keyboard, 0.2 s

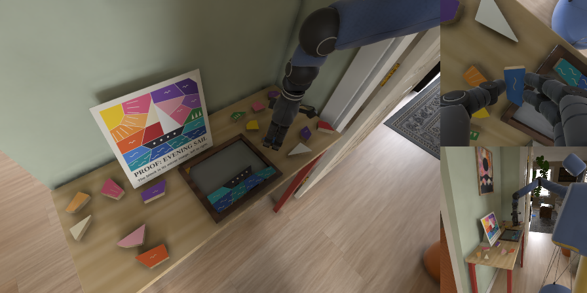R 220 555 466, 0 100 -1, -37 -1 -93, 25, tips 0 -22 177, 15 25 178, -15 25 178. Base. Camera 629, 5 80 60, 100 -7 0

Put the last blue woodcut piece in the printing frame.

> a7 s12 q8 x15
